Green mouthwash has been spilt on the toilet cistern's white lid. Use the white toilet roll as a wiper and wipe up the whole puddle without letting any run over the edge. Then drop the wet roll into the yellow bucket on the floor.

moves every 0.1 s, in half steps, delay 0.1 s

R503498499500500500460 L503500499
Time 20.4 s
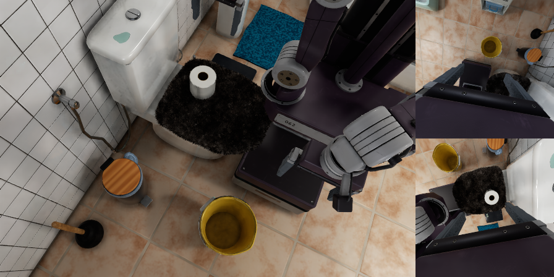C568 R511666407500600500410500545110e568601379 L560659288500600500411500545110e610620314

R502508501500500500460
R503522504500500500460
R504540506500500500487
R503556511
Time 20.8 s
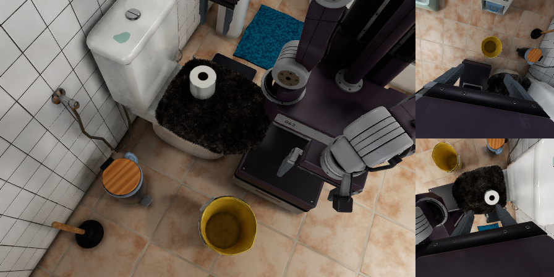C568 R511671407501600500410501545058e568601380 L560659288500600500411500545110e610620314

R503568513
R505578512
R507582513
R507582513
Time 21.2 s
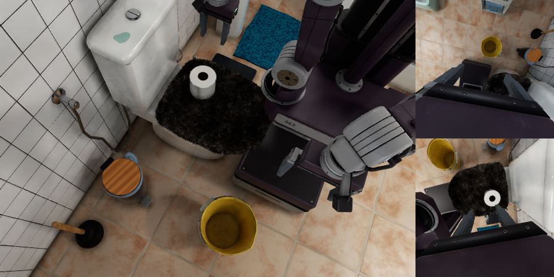C568 R512688410501600499410501545058e565601381 L560659288500600500411500545110e610620314

R505582512
R505584512
R506584514
R506582514
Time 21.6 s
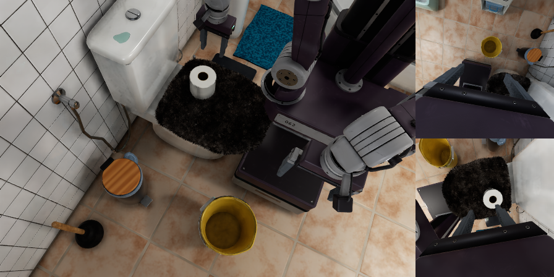C568 R513706413501600499410501545058e557602386 L560659288500600500411500545110e610620314

R504582513
R504584513
R504584513
R506582514
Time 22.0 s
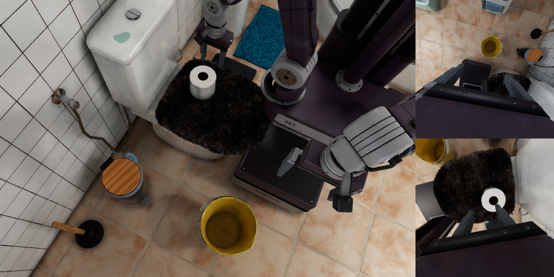C568 R513725416501600499410501545058e546607395 L560659288500600500411500545110e610620314

R505578512
R503572511
R503560511
R503544508
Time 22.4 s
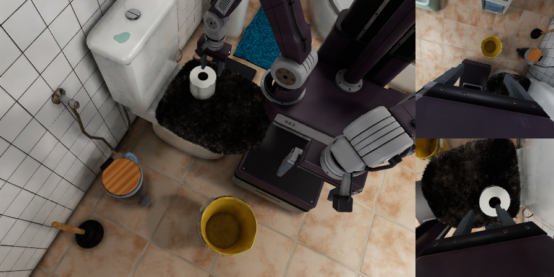C568 R514741418501600499410501544058e535615404 L560659288500600500411500545110e610620314

R503524504
R502508501
hold
hold
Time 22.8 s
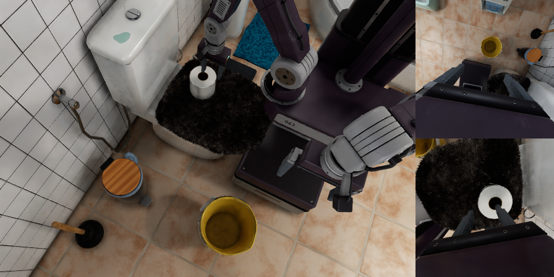C568 R515745419500600500410501545058e533617406 L560659288500600500411500545110e610620314

R500498500
hold
hold
hold
